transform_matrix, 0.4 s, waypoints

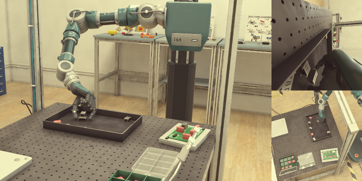R 445 -356 763, 67 8 -74, -11 99 0, 27, tips 15 18 124, 15 76 126, 6 43 74, -10 40 66, -21 39 60. Base. Camera 1631 69 1205, -95 -17 -26, -19 98 3
matrix: -0.738 -0.112 0.665 0.445 -0.081 0.994 0.077 -0.356 -0.670 0.003 -0.743 0.763; gripper: 0.027; thumb: 0.015 0.018 0.124; index: 0.015 0.076 0.126; middle: 0.006 0.043 0.074; ring: -0.010 0.040 0.066; little: -0.021 0.039 0.060
base: 0.000 0.000 0.000

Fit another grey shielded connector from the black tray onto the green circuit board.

matrix: -0.654 -0.112 0.749 0.446 -0.073 0.994 0.085 -0.355 -0.753 0.001 -0.658 0.762; middle: 0.006 0.043 0.073; little: -0.021 0.039 0.059
